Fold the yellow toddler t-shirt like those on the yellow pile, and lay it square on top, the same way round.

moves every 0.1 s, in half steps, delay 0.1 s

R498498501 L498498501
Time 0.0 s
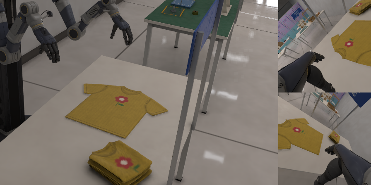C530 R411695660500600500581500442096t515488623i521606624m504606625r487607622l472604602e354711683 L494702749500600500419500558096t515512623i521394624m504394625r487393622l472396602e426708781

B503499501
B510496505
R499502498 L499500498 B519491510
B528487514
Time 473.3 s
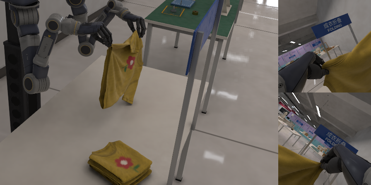C530 R485652615570571497571430497000t513539625i521550625m504549626r488547622l472549609e406708612 L519669698538577449435561544000t517459626i523446627m503454624r487453622l473451609e449714744

R495508494 L502456499506502484500
R495508494501502502500 L501460497504502485500
R495506494 L498462496504502485500
R495506494498502501500 L498466496505502487500
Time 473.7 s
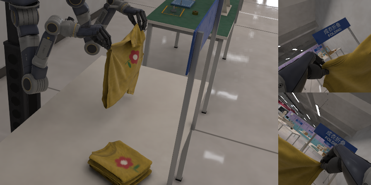C530 R484654614570572497572430496000t513539625i521550625m504549626r488547622l472549609e405709614 L519660697546574451443567548000t517458626i523446627m503454624r487453622l473451609e457712745

R496504495 L497472495504502489500
R496502497 L497476495503502492500
L499486498
R496500500 L498496501499500498500
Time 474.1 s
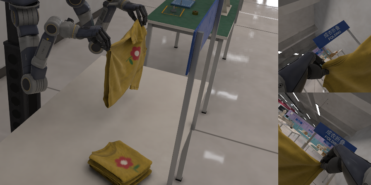C530 R484655612570572496572430496000t513539625i521550625m504549626r488547622l472549609e404709614 L520655696550572452448569550000t517458626i523446627m503454624r487453622l473451609e462710745

hold
hold
hold
hold
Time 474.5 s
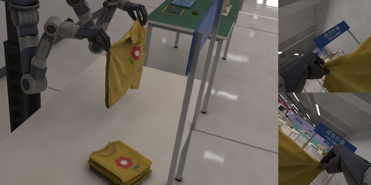C530 R483655613570572496572430496000t513539625i521550625m504549626r488547622l472549609e404709614 L520655696550572452448569549000t517458626i523446627m503454624r487453622l473451609e462710745

hold
hold
hold
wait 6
B499500500
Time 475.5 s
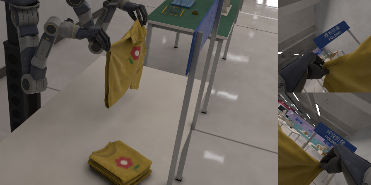C530 R483655612570572496572430496000t513539625i521550625m504549626r488547622l472549609e404709614 L520655696550572452448569549000t517458626i523446627m503454624r487453622l473451609e462710745

B493500500
B483500500
R493496504 B470500500
B459500500
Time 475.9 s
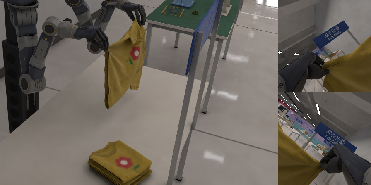C530 R478656615569572496572431496000t513539625i521550625m504549626r488547622l472549609e397709617 L514656698550572452447569550000t517458626i523446627m503454624r487453622l473451609e455710748

B450500500
B443500499
B439500499
L502500499 B438500500
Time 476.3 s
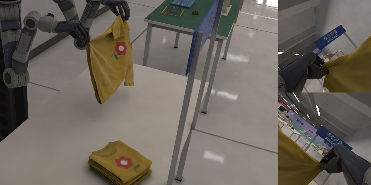C530 R454655625570572495572430496000t513539625i521550625m504549626r488547622l472549609e374709627 L490655708550572452448570550000t517458626i523446627m503454624r487453622l473451609e432710757

B439500500
B442500500
B448500500
B456500500
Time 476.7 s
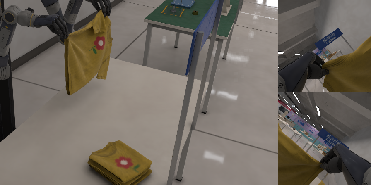C530 R430655635570572495572430496000t513539625i521550625m504549626r488547622l472549609e351709637 L466655719550572452448570549000t517458626i523446627m503454624r487453622l473451609e409710767

B466500499
B478500499
B490500500
hold
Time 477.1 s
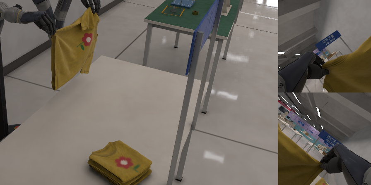C530 R420655639570571495571430496000t513539625i521550625m504549626r488547622l472549609e341709641 L456655723550572452448570550000t517458626i523446627m503454624r487453622l473451609e399710771

hold
hold
hold
hold
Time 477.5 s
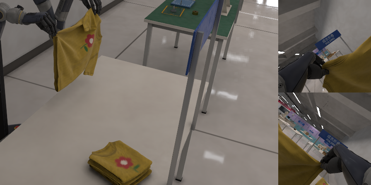C530 R421655639569572496572430496000t513539625i521550625m504549626r488547622l472549609e341709641 L458655722550572452448569550000t517458626i523446627m503454624r487453622l473451609e399710771

hold
hold
hold
hold
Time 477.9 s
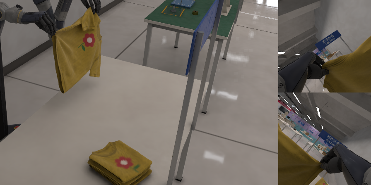C530 R421655639569572495572430496000t513539625i521550625m504549626r488547622l472549609e341709641 L457655722550572452448569550000t517458626i523446627m503454624r487453622l473451609e399710771

R496498502 L496498502
hold
hold
hold
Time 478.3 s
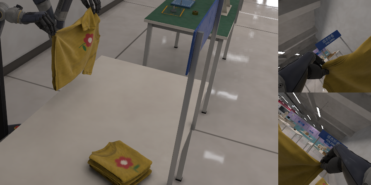C530 R421655639570572496572430496000t513539625i521550625m504549626r488547622l472549609e341709641 L457655722550572452448569550000t517458626i523446627m503454624r487453622l473451609e399710771

hold
hold
hold
hold
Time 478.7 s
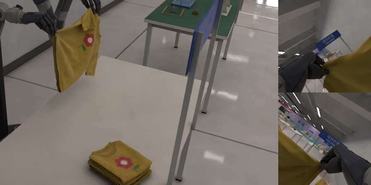C530 R421655639569572496572430496000t513539625i521550625m504549626r488547622l472549609e341709641 L457655722550572452448569550000t517458626i523446627m503454624r487453622l473451609e399710771

hold
hold
hold
hold
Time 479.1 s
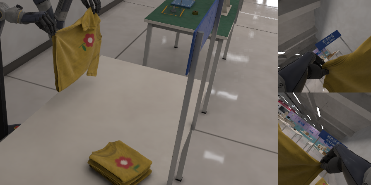C530 R421655639569572495572430496000t513539625i521550625m504549626r488547622l472549609e341709641 L457655722550572452448569550000t517458626i523446627m503454624r487453622l473451609e399710771

hold
hold
hold
hold
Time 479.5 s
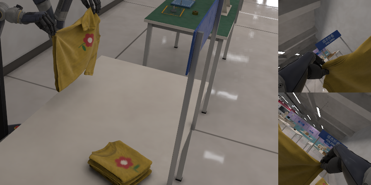C530 R421655639569572495572430496000t513539625i521550625m504549626r488547622l472549609e341709641 L457655722550572452448569550000t517458626i523446627m503454624r487453622l473451609e399710771

hold
hold
hold
hold
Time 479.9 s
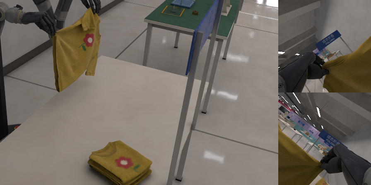C530 R421655639569572495572430496000t513539625i521550625m504549626r488547622l472549609e341709641 L457655722550572452448569550000t517458626i523446627m503454624r487453622l473451609e399710771

hold
hold
hold
L496506500
L496516500500498500500
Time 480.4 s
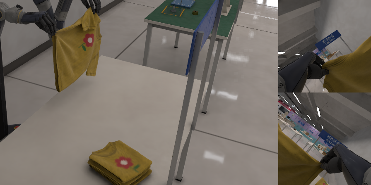C530 R421655639569572495572430496000t513539625i521550625m504549626r488547622l472549609e341709641 L457655722550572452448569550000t517458626i523446627m503454624r487453622l473451609e398710771

R498500501501502502500 L496520500
R498502501 L496522500501498502500
R499504503499502503500 L496524500
R499504503 L496526500503498501500
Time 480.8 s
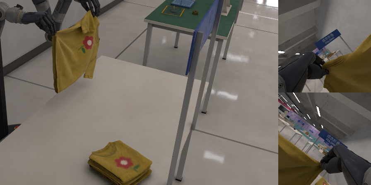C530 R421656639569573495572431495000t513539625i521550625m504549626r488547622l472549609e342709641 L457660722550573453447569549000t517458626i523446627m503454624r487453622l473451609e392713770

R499504503499502503500 L496530500503498501500
R501506502 L498530501501498502500
R503508501501502502500 L500532500502498504500
R504512500500502504500 L502534499504498503500
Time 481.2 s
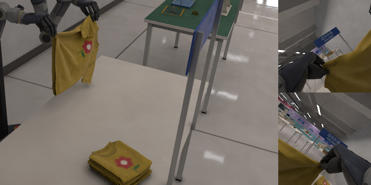C530 R421657639567574494574433494000t513539625i521550625m504549626r488547622l472549609e341709642 L456667722550574455445567549000t517458626i523446627m503454624r487453622l473451609e384715770

R510514497501502506500 L507536496504498505500
R515518495501502506500 L514536493505500506500
R521522492501500506500 L522534489504500505500
R522524491500500509500 L526534489504498505500
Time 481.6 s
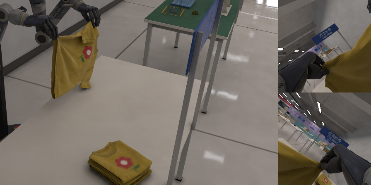C530 R424661638564577494577436493000t513539625i521550625m504549626r488547622l472549609e342709642 L459675721547577458442563551000t517458626i523446627m503454624r487453622l473451609e380716769

R526528489500502509500 L526532489505498506500
R530528490500504509500 L528528489505498506500
R532530489500504509500 L532528489505496506500
R533530486501504506500 L534528488505496506500
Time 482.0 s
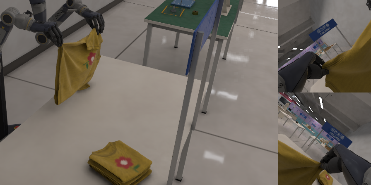C530 R431668635558581493581442491000t513539625i521550625m504549626r488547622l472549609e344709642 L466683718544581462438558553000t517458626i523446627m503454624r487453622l473451609e383715769

R533532486502504508500 L533528486505496506500
R532532489500502509500 L531528485505496506500
R530530490499502507500 L530528488505498506500
R530528490501504506500 L530530488505498506500
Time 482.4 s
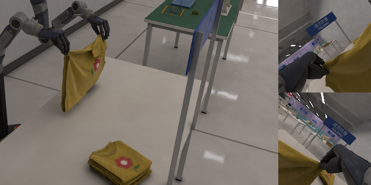C530 R438675632552585493584447489000t513539625i521550625m504549626r488547622l472549609e345708642 L473690714541585467434553554000t517458626i523446627m503454624r487453622l473451609e387714768

R530528490502504508500 L530528488505496506500
R528528489502502508500 L528528489503496505500
R528528489501502506500 L529528490503498505500
R527526491501502506500 L526526489504498505500
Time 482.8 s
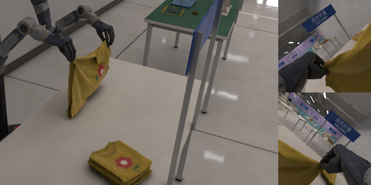C530 R445682629547588493587453487000t513539625i521550625m504549626r488547622l472549609e348707641 L480697712537588470430547554000t517458626i523446627m503454624r487453622l473451609e391713767

R526524489501502506500 L526524489504498505500
R524522490500504504500 L524524490504498505500
R522522491500504504500 L522524491502496504500
R521520492500502504500 L522520489502496504500
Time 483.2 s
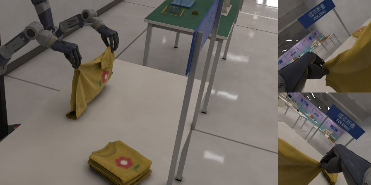C530 R451688627542590492589457485000t513539625i521550625m504549626r488547622l472549609e350706640 L486703709534591474428542554000t517458626i523446627m503454624r487453622l473451609e395712766

R519518493500502504500 L520518490504498503500
R519518493500502504500 L517518494504498503500
R517516494 L515516495502498504500
R515514495501502502500 L515514495
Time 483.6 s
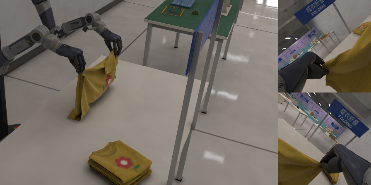C530 R456693625539592492590460483000t513539625i521550625m504549626r488547622l472549609e353705639 L491707707531592477425539554000t517458626i523446627m503454624r487453622l473451609e398711765

R513512494 L513510494501500502500
R509508496499500503500 L509508496
R504504498 L504506498
hold
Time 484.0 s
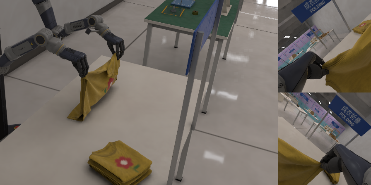C530 R459695623537593492591462483000t513539625i521550625m504549626r488547622l472549609e354704639 L494710706530593477425538554000t517458626i523446627m503454624r487453622l473451609e399710765

L496498502500498500500
hold
L498498501
hold
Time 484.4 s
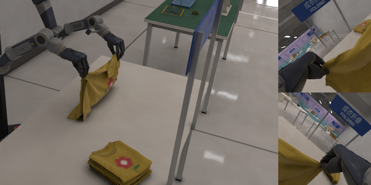C530 R459696623537593492591462483000t513539625i521550625m504549626r488547622l472549609e354704639 L493710706530593477424538553000t517458626i523446627m503454624r487453622l473451609e399710765

hold
hold
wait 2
R504504498501502502500 L505504497501500502500
R513512496502502504500 L513512496502500504500
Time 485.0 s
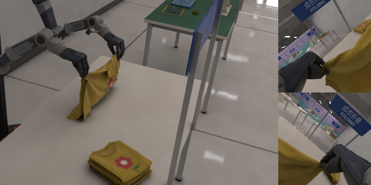C530 R459696623536593492591463482000t513539625i521550625m504549626r488547622l472549609e354704639 L494710706530593478424537553000t517458626i523446627m503454624r487453622l473451609e400709764

R521516492502502504500 L521516492504498503500
R523520493500502504500 L524520490504498505500
R526522489501502506500 L525522488503498505500
R528522489501502506500 L527522487503498505500
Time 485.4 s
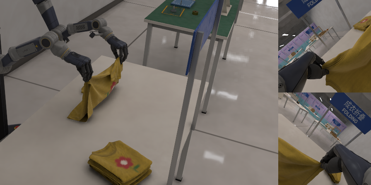C530 R465701621532594492592467481000t513539625i521550625m504549626r488547622l472549609e358701638 L500715703526594481422533553000t517458626i523446627m503454624r487453622l473451609e404707763

R526522489501502506500 L526522489504498505500
R524522490501502506500 L522520491504498505500
R519516493500502504500 L519516493502498504500
R513510496501502502500 L515512495501498502500
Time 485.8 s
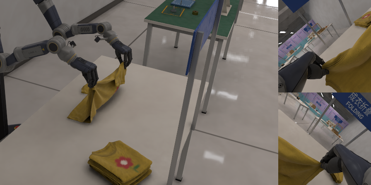C530 R470706618527596493594472479000t513539625i521550625m504549626r488547622l472549609e362698637 L505720701523596484420528553000t517458625i523446627m503454624r487453622l473451609e409704761

R508504498 L508506498
R500500500500500500500
Re500494491
hold
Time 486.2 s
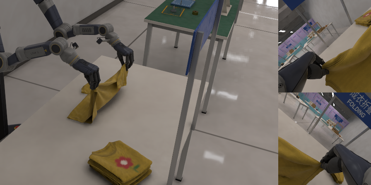C530 R472707618527596493594472479000t513539625i521550625m504549626r488547622l472549609e363697636 L506721700523596484420528553000t517458625i523446627m503454624r487453622l473451609e410703760

hold
hold
hold
hold
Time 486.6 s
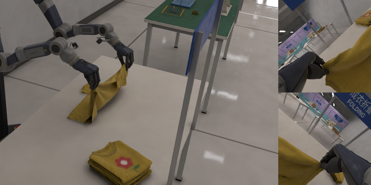C530 R472707618527596493594472478000t513539625i521550625m504549626r488547622l472549609e362697636 L507721700523596484420528553000t517458625i523446627m503454624r487453622l473451609e410703760

hold
L496498502
R496500502 L495498503 B501500500
R493500504 L493498504 B502500500
R491498504 L493498504 B503500500
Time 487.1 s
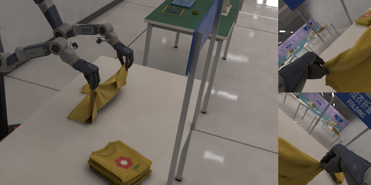C530 R471707618527596493594472478000t513539625i521550625m504549626r488547622l472549609e362698636 L506721701523596484420528553000t517458625i523446627m503454624r487453622l473451609e410704760

R491498504 L490500503 B505500500
R488500503 L488500503 B506500500
R488500503 L489500505 B506500500
R486498507 L486498507 B506500500
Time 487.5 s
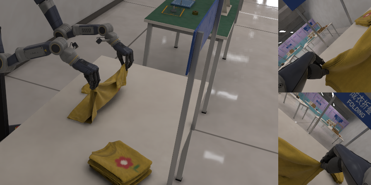C530 R471707618527596493594472478000t513539625i521550625m504549626r488547622l472549609e363699635 L506721700523596484420528553000t517458625i523446627m503454624r487453622l473451609e410705760

R482496509 L481496507 B508500500
R481498507 L481498507 B509500500
R481500507 L483500506 B509500500
R481500507 L481500507 B510500500
